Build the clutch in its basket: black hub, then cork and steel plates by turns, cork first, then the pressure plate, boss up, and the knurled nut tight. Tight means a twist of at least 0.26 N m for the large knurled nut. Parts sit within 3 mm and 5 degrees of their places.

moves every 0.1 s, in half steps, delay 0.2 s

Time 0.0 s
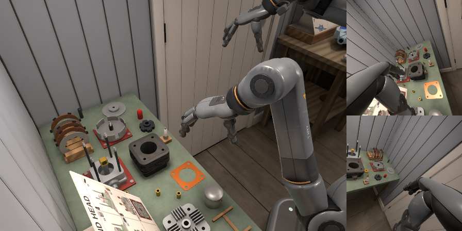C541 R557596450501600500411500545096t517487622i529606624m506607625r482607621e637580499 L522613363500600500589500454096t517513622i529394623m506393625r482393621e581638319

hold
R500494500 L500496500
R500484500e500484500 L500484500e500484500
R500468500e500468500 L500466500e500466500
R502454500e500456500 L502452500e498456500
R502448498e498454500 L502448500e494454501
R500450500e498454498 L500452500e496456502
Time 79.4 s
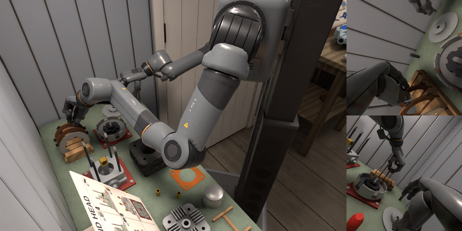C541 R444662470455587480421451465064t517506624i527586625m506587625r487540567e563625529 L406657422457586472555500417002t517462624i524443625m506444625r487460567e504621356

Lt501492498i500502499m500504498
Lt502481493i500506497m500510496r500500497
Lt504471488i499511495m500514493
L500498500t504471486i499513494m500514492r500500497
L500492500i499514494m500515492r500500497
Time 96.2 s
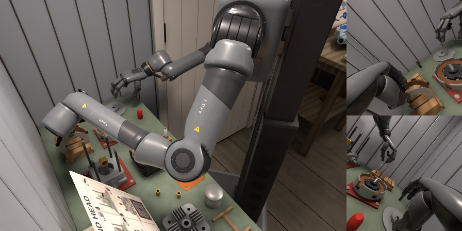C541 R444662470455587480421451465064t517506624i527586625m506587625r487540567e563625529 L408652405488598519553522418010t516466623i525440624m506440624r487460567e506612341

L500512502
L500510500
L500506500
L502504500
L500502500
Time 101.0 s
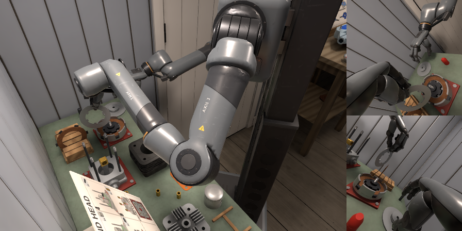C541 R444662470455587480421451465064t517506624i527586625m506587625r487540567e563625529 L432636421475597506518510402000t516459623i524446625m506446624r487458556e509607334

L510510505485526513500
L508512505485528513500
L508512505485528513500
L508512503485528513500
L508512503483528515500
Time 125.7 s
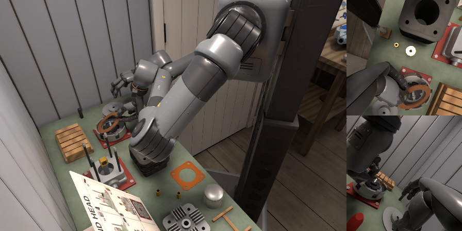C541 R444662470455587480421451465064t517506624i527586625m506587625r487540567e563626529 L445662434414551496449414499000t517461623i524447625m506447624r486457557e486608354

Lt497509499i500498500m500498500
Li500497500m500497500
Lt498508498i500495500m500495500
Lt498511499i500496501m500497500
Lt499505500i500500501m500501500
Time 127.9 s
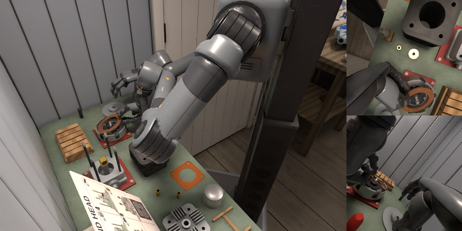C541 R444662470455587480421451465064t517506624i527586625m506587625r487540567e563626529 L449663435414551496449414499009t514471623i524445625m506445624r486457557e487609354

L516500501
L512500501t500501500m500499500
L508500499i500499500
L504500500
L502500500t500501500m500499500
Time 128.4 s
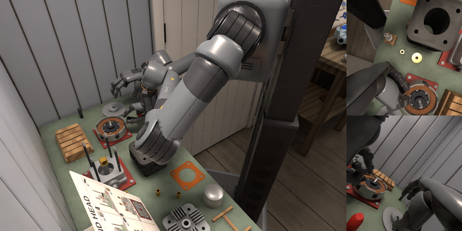C541 R444662470455587480421451465064t517506624i527586625m506587625r487540567e563626529 L453663435414551496449414499010t514471623i524445625m506445624r486457557e488610354

Li500499500
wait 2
Rt499501500i500499500m500499500 L498494498502496500500t503500500i501491499m500491500r500503510
R498500500500502498500t500506500i500497500m500497500r500500499 L494488496506492498500t503504500i501487500m500486500
R496502500502502496500t500502500i500498500m500498500r500501500 L492482495510488495500i501488500
R494502500502502496500t500504500i500498500m500498500 L489478493513482493500
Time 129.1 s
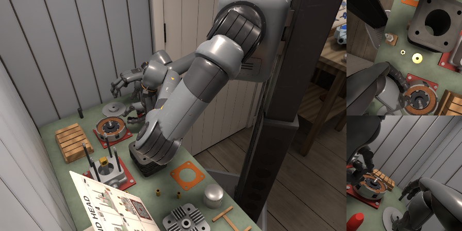C541 R444662470455587481420451465061t517508624i527585625m506586625r487540566e563626529 L453662434414551495449414496020t516473623i525437624m506437624r487460564e489610353

R492502501504502494500t499500500r500500501 L485472491517476493500i500497500
R492502501503504492500 L483468491519474490500
R492502501503504492500t500499500 L483466489519472490500
R494502498501504492500 L483466487519472490500e513500487
R492502501502504494500 L481468487519472490500e515502489
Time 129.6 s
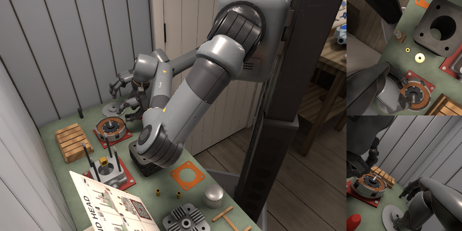C541 R442663470460590484416457466057t516510624i527584625m506584625r487540567e559625530 L449655431421560485446421471030t517476623i526430625m506430624r487460567e490609350

R492502501504504494500 L479472488519472490500
R492502501503504492500 L479478486519472490500
R492502499503504492500 L477482484519472490500
R492502501503504492500 L475486484521472490500
R492502501501504492500 L473490484521470490500
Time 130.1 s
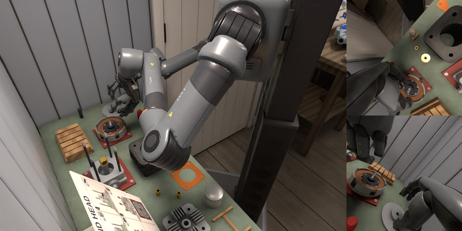C541 R440664471466593487413463468058t517510624i527584625m506584625r487540567e556625530 L445649428431569478449433447030t517476623i526430625m506430624r487460567e493609347

R492500501501504492500 L473492482519470490500
R492502501503504492500 L475496482519472490500
R492502503503504492500 L475496482519472490500
R492502501503504492500 L473496482519472490500
R492502501503502492500 L473496482519472492500
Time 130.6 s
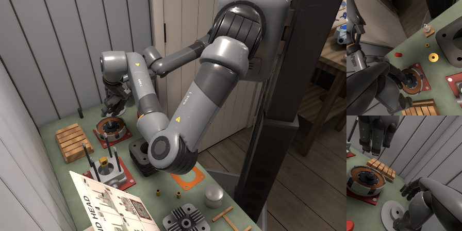C541 R438664471473596491409472471058t517510624i527584625m506584625r487540567e550624529 L437647422446581476463451421030t517476623i526430625m506430624r487460567e498609344

R492502501504502494500 L474496480519472490500
R492502501501504492500 L475496482521472490500
R492502501501504492500 L473496482521472490500
R492502501503504492500 L473496482519472490500
R492504501503504492500 L474496480519472490500
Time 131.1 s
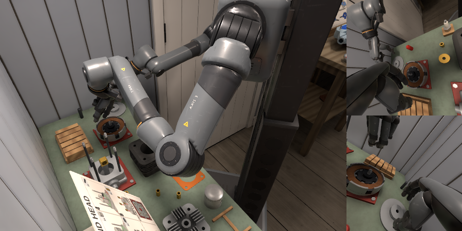C541 R436665471480598494406479473058t517510624i527584625m506584625r487540567e545623529 L431646418460589479483471406030t517476623i526430625m506430624r487460567e502611343

R490502501504504494500e478494500 L474496480519472490500
R492502501504504494500 L474496480519472490500
R492502501503504492500 L474498480519472492500
R492504501501504492500 L474498480519472492500e515516509
R492504501501504492500 L472496480519472490500
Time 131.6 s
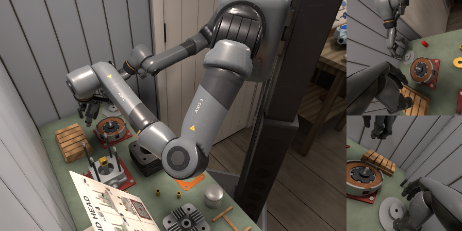C541 R434666472486599497404486476058t517510624i527584625m506584625r487540567e540622528 L425646413472595487505487401030t517476623i526430625m506430624r487460567e504613343

R492504503503502492500 L474496480521472490500
R490508503503502492500 L474496480519472490500
R488510501502502494500 L475498482519472490500
R488514501502502494500 L474498480519470490500
R488516503502500494500 L474496480519472490500
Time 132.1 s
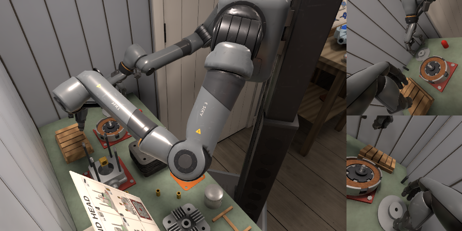C541 R432668472495600499402495479058t517510624i527584625m506584625r487540567e534621526 L417645408484599501533506406030t517476623i526430625m506430624r487460567e508617346

R488516503502500494500 L477496482517476493500
R490514503502500494500 L481498485514480495500
R492510503 L487500489510484495500
R496508500500500498500 L491498493508490497500
L496500496504494498500
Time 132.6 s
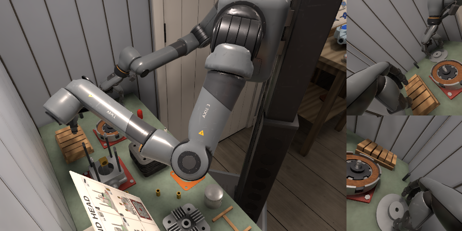C541 R429672473500600501402500479058t517510624i527584625m506584625r487540567e530620524 L412645404490599512553516417030t517476623i526430625m506430624r487460567e509619348

hold
hold
R500500502
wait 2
R500502500
R500504500
R502508500
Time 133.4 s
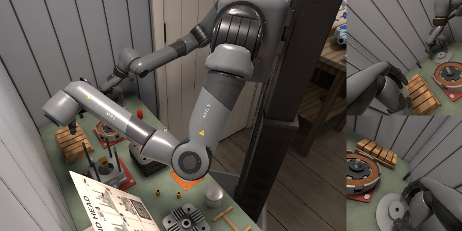C541 R429673473500600501402500479058t517510624i527584625m506584625r487540567e530620524 L411645403491599514555517418030t517476623i526430625m506430624r487460567e509619348

R502510500
R502512500500500502500
R502514500
R502516500
R500514498
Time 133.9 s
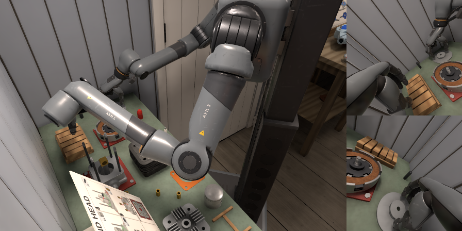C541 R429675473500600501402500479058t517510624i527584625m506584625r487540567e531621523 L411645403491599514555517418030t517476623i526430625m506430624r487460567e509619348

R500514500500500502500
R500512500
R500508500
R500506500
hold
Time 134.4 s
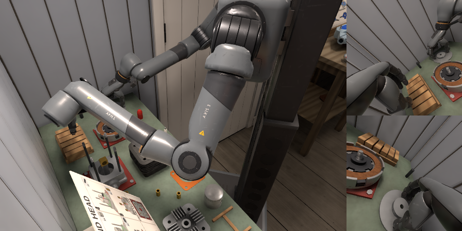C541 R429679473499600501402499479058t516509624i527584625m506584625r487540567e531622522 L411645403491599514555517418030t517476623i526430625m506430624r487460567e509619348

L500500500
Rt501501500
hold
Rt501504500i500497500m500497500
Rt501506500i500495500m500495500
Rm500495500
Ri500495500m500495500
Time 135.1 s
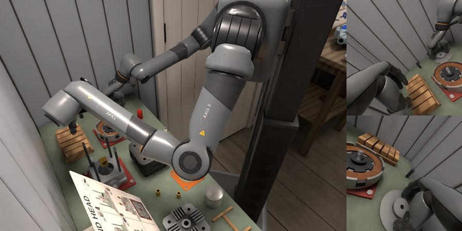C541 R429679473499600501402499479057t516509623i527582625m506582625r487540567e531622522 L412644403491599514555517418030t517476623i526430625m506430624r487460567e509619348

Rt501506500i500495500m500495500
Ri500495500m500495500
Ri500495500m500495500
Rt500506500i500500499m500495500
Ri500501500m500495500
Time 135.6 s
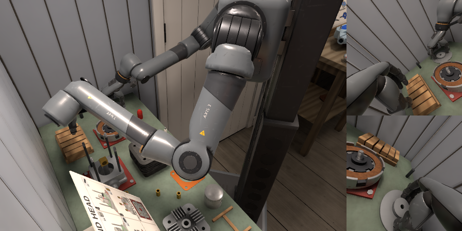C541 R429679473499600501402499479047t516512623i526575625m506574625r487540567e531622522 L412644403491599514555517418030t517476623i526430625m506430624r487460567e509619348

Rt500506500m500500499
Rt500506500
Rt501506500
hold
Rt501506500m500500501
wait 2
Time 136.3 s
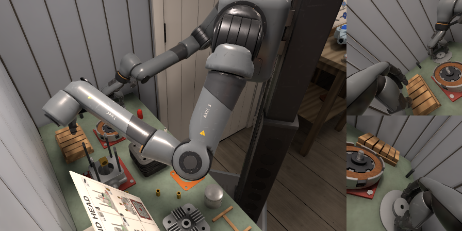C541 R429679473499600501402499479043t516516624i526576625m506574625r487540567e531622522 L412644403491599514555517418030t517476623i526430625m506430624r487460567e509619348

Rt501504500i500498500m500498499
Rt501511499i500494499m500494498r500500498
Rt502518497i499491498m500491497r500500497
Rt502520496i499491498m500491497
Rt502521496i499491499m500491498r500500497
Rr500500497
Rr500500497
Rm500491497r500500497
hold
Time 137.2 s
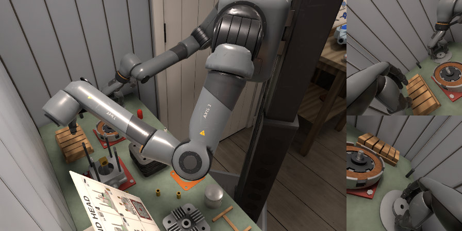C541 R429679473499600501402499479039t516518624i526575625m506572625r487540562e531622522 L412644403491599514555517418030t517476623i526430625m506430624r487460567e509619348

Rr500500497
hold
R500504502
R500500502r500501499
R500498500
R500494500t501517497i499492499m500493498r500501499
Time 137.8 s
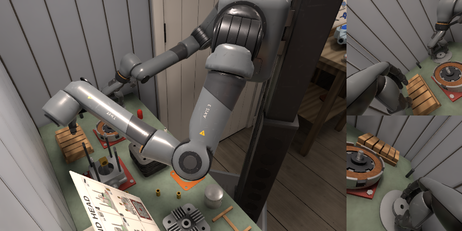C541 R429679473499600501402499479039t516518624i526575625m506572625r487541558e531622522 L411645403491599514555517418030t517476623i526430625m506430624r487460567e509619348

R502490500t501514498i500493499m500494499r500501499
R502488500r500501499
R500490500m500494498r500501499
R500490500
R500490500t501515498m500493498
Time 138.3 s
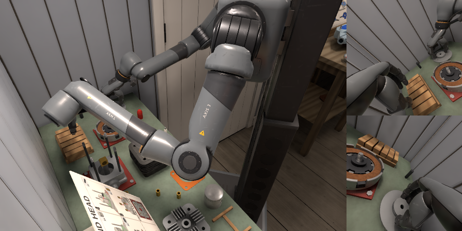C541 R429677473499600501402499479039t516518624i526575625m506573625r486542557e531622523 L411645403491599514555517418030t517476623i526430625m506430624r487460567e509619348

Rt501517497i499492498m500492497
R500496500t502519496i499491498m500491497
R500496498t502520496
hold
hold
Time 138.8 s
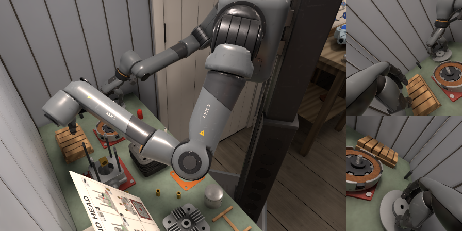C541 R429676473499600501402499479039t516518624i526575625m506572624r486543556e531621523 L411645403491599514555517418030t517476623i526430625m506430624r487460567e509619348

hold
R500494500
R500488500
R500482500
R500476500
R500470502
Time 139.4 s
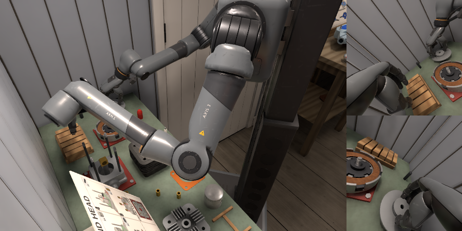C541 R429674472499600501402499479039t516518624i526575625m506572624r486543556e531621523 L411645403491599514555517418030t517476623i526430625m506430624r487460567e509619348

R502464500
R502464500
R500464500
R502468496
R501472492e492492505
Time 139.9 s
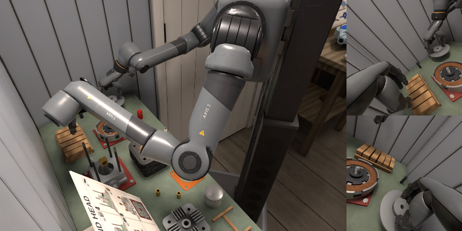C541 R429665472498600501402499479039t516518624i526575625m506572624r486543556e530620525 L411645403491599514555517418030t517476623i526430625m506430624r487460567e509619348

R501478486e490494501
R502484480e492498495
R504490474
R504492470
R503496468
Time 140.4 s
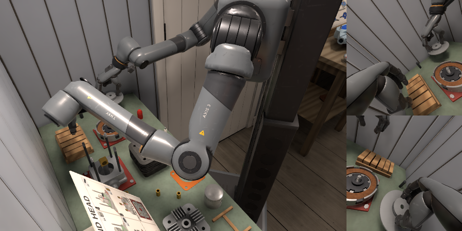C541 R430660469499600501402499479039t516518624i526575625m506572624r486543556e529619525 L411645404491599514555517418030t517476623i526430625m506430624r487460567e509619348

R505498465
R505500463
R505500465
R505500465
R503500466
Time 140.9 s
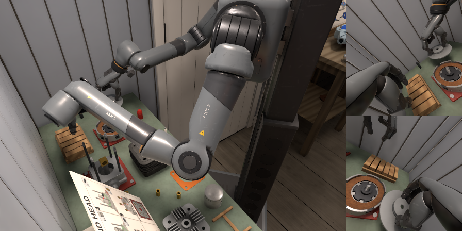C541 R431659459499600501402499479039t516518624i526575625m506572624r486543556e526620519 L411645403491599514555517418030t517476623i526430625m506430624r487460567e509619348

R505498463
R505498463
R505498463
R505500463
R505500465
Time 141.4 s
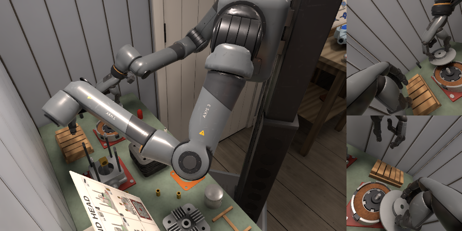C541 R432659449499600501402499479039t516518624i526575625m506572624r486543556e524621513 L411645403491599514555517418030t517476623i526430625m506430624r487460567e509619348

R505498465e489498485
R505498463e481490491
R505498463e478486496
R504500470e483490493
R502500476e491496491
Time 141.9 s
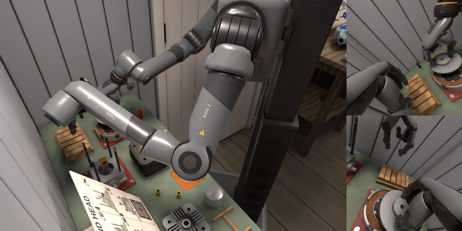C541 R433659439499600501402499479039t516518624i526575625m506572624r486543556e520620510 L411645403491599514555517418030t517476623i526430625m506430624r487460567e509619348

R503500482498500500500
R503498488
hold
hold
hold
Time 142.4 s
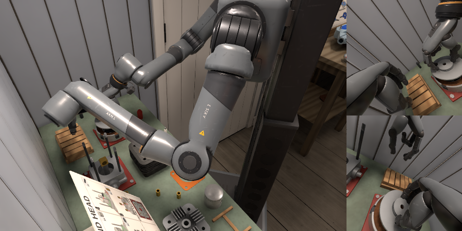C541 R434659435499600500402499479039t516518624i526575625m506572624r486543556e519619507 L411645403491599514555517418030t517476623i526430625m506430624r487460567e509619348

hold
R500500498
R500502498
R502504500
R502508500
R502510500500500498500
R502510500t503520496
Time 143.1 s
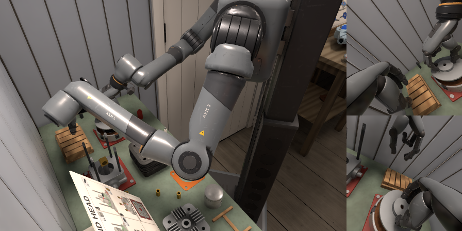C541 R434660435499600500402499479039t516518624i526575625m506572624r486543556e519620507 L411645403491599514555517418030t517476623i526430625m506430624r487460567e509619348

R500508500
R500508500
R502506500
R502504502498500498500
hold
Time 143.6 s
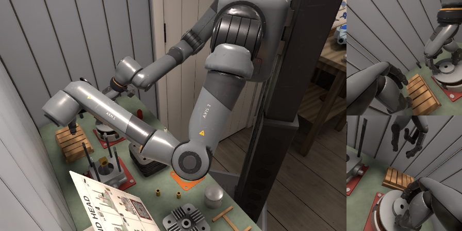C541 R434663435500600500402500479039t517518624i526575625m506572624r486543556e519620507 L411645403491599514555517418030t517476623i526430625m506430624r487460567e509619348

R500500500500500500500
hold
R500498500
hold
hold
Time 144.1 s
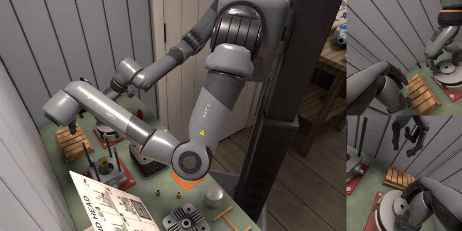C541 R434664435500600500402500479039t517518624i526575625m506572624r486543556e519620507 L411645403491599514555517418030t517476623i526430625m506430624r487460567e509619348

hold
R500498502
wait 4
R500500500
R500502500
R500504500
R502504500
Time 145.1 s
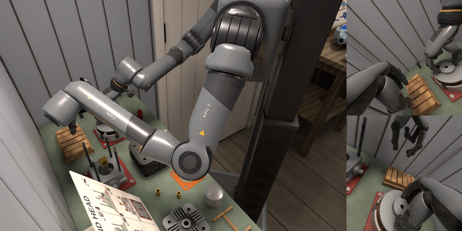C541 R434664435500600500402500479039t517518624i526575625m506572624r486543556e519620507 L411645403491599514555517418030t517476623i526430625m506430624r487460567e509619348

R502504500
R500506500
R500506500
R500504500
R500502502
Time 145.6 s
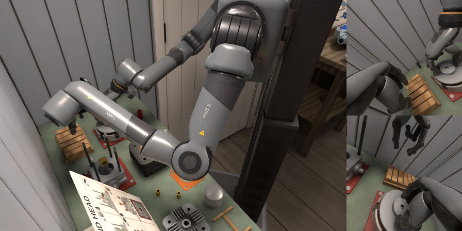C541 R434665435500600499402500479039t517518624i526575625m506572624r486543556e520620507 L411645403491599514555517418030t517476623i526430625m506430624r487460567e509619348

R500502502
hold
hold
hold
R500500500
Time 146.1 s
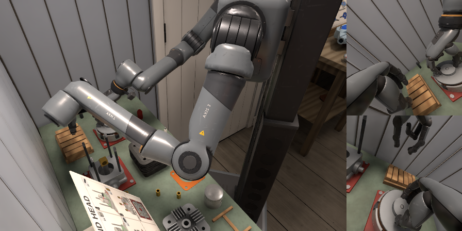C541 R434666435500600499402500479039t517518624i526575625m506572624r486543556e520620507 L411645403491599514555517418030t517476623i526430625m506430624r487460567e509619348

hold
R502502500
R502504500
R500504500t501520496m500492498
R500504500
R500504500
R502504500
R502504500
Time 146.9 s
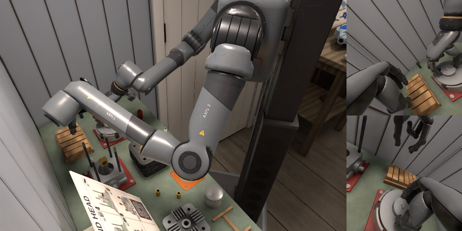C541 R434668435500600500402500479039t516518624i526575625m506572625r486543556e520621506 L411645403491599514555517418030t517476623i526430625m506430624r487460567e509619348

R502504500
hold
R500500500
R500500500
hold
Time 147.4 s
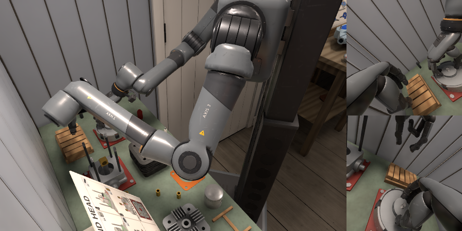C541 R434669435500600500402500479039t516518624i526575625m506572625r486543556e521621506 L411645403491599514555517418030t517476623i526430625m506430624r487460567e509619348

hold
R500500500t501510499i500495500m500496499
Rt500499500i500499500m500499500
Ri500501500m500501500
Rt500499500i500502500m500502500
Rt500499500i500503500m500503500
Rt500498500i500503500m500503500
Rt501496500i500503500m500506500r500499504
Rt501498500m500504500r500499505
Rr500500506
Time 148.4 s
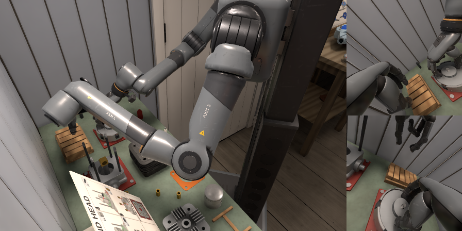C541 R434669435500600499402500479048t516514624i526579625m506577625r487542557e521621506 L411645403491599514555517418030t517476623i526430625m506430624r487460567e509619348

Rr500499506
hold
Rr500499504
hold
hold
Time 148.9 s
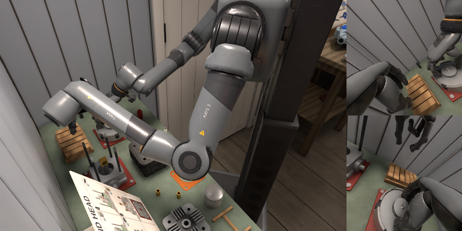C541 R434669435500600499402500479050t516513624i527580625m506580625r487541566e520621506 L411645403491599514555517418030t517476623i526430625m506430624r487460567e509619348

R500492500
R500482500
R500470500
R502464498
R506460496500498500500
R513460491500494500500
